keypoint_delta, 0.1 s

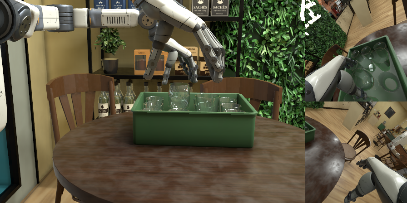R 52 85 574, 0 100 0, 100 0 -8, 96, tips 15 -12 123, 21 106 124, 4 106 125, -13 107 122, -28 104 102. L 89 177 1056, 1 100 -2, -93 0 -38, 91, tips 15 6 125, 21 -100 126, 4 -99 126, -13 -100 122, -28 -98 106. Camera 1109, 0 23 97, 100 0 0

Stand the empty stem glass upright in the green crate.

R500500500 L486461489504500502496500497t500500500i500500500m500500500r500501500l500498500
